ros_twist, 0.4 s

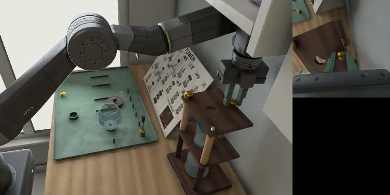R 781 -42 307, 0 -1 -100, 99 -16 0, 24. Base. Camera 416 -498 734, 19 76 -62, 97 -22 3

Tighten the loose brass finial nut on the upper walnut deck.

twist: {linear: {x: 0.001, y: 0.000, z: 0.002}, angular: {x: 0.00, y: 0.01, z: -1.13}}
gripper: {position: 0.035}
cmd_vel: {linear: {x: 0.000, y: 0.000}, angular: {z: 0.000}}
